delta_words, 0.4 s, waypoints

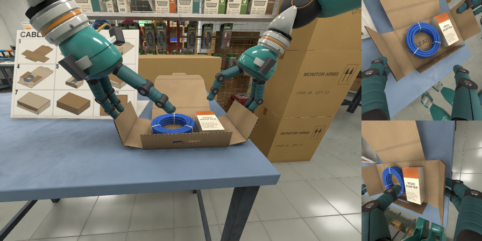R 129 133 361, -46 88 6, 89 46 4, 85, tips 0 -52 145, 12 51 147, -12 51 147. L -87 109 267, 41 86 29, 85 -25 -46, 126, tips 0 76 146, 12 -77 146, -12 -75 146. Base. Head -25 27. Camera 1067, 0 46 89, 100 0 0

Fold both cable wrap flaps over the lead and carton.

R tipaway 0 close 1t500500500i500499500m500498500 L right 26 down 10 tipaway 2 tipleft 3t500500500i500510504m500501500
